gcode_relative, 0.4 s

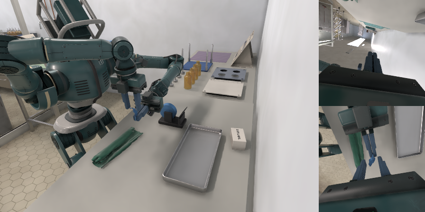R 442 -58 1097, -2 10 -100, 97 26 0, 34. L 444 -44 1045, 26 -96 -12, 97 26 0, 2. Base. Camera 933 -485 1440, -57 67 -48, 77 63 -5

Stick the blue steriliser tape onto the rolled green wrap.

T1 G91 G1 X0.9 Y1.0 Z-13.7 A0.0 B0.0 C0.0 S30.1
T2 G91 G1 X0.0 Y0.0 Z0.0 A0.0 B0.0 C0.0 S3.7
